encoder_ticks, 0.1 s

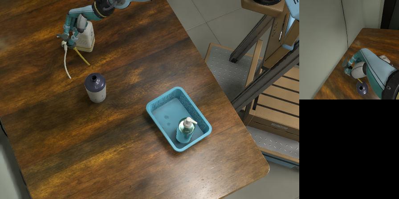R joints -74 40 -48 88 -116 -18 -139, 806 483 371, 16 80 -58, 89 -37 -26, 0, tips 15 37 124, 16 57 125, 7 45 64, -10 42 57, -22 42 52. Torso joints 623. Camera 350 1121 1591, 10 -39 -91, -95 -32 3
1208,2503,1501,3050,733,1844,461,0,15,37,124,16,57,125,7,45,64,-10,42,57,-22,42,52,623

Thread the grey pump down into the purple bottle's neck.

1275,2397,1721,3163,749,2125,363,0,16,43,122,17,50,123,7,45,64,-10,42,57,-21,41,52,623
